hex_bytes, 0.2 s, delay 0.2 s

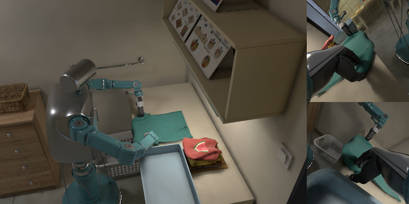R -81 1354 1327, -2 99 11, -14 -11 98, 36, tips 15 21 124, 21 73 125, 4 72 125. L -141 1356 1669, 3 99 -10, -28 11 96, 38, tips 15 -21 124, 21 -73 125, 4 -73 125. Base. Camera 1378, -2 60 80, 100 3 0

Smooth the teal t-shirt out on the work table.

7FC80B81C800800800ACB80C8508008007E68008007E68007FD7F2826800800800AAE80A7AD7F38008347F480081A7F4800800800
